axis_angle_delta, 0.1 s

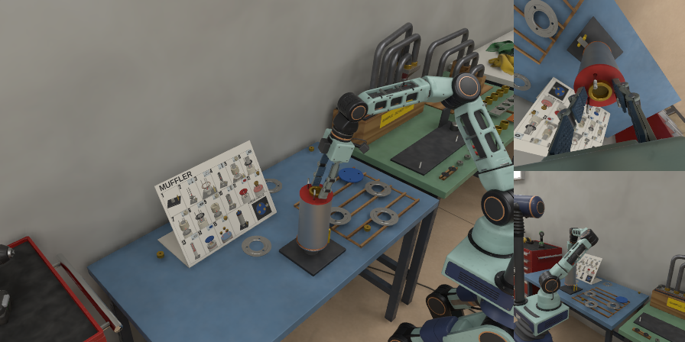R 477 311 287, 15 21 -97, -87 50 -2, 54. Base. Camera -238 1251 1144, 60 -56 -57, -68 -73 0

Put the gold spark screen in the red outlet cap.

position: 0.0 -0.2 0.1; gripper: 9.4
base: 0.0 0.0 0.0
